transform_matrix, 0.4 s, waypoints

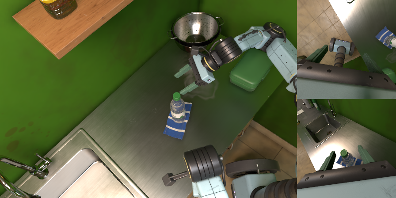R 446 -365 1179, 79 15 -60, 18 -98 0, 70. L 422 -8 1186, 0 0 -100, 0 -100 0, 110. Camera 461 116 1910, 13 -50 -86, -99 1 -16
right matrix: 0.587 0.182 0.789 0.446 0.108 -0.983 0.146 -0.365 0.803 -0.001 -0.596 1.179; gripper: 0.070
left matrix: 1.000 0.000 0.000 0.422 0.000 -1.000 0.000 -0.008 0.000 0.000 -1.000 1.186; gripper: 0.110

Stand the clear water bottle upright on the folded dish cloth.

right matrix: 0.584 0.180 0.792 0.432 0.106 -0.984 0.146 -0.400 0.805 -0.001 -0.593 1.205
left matrix: 1.000 0.000 0.000 0.422 0.000 -1.000 0.000 -0.008 0.000 0.000 -1.000 1.187
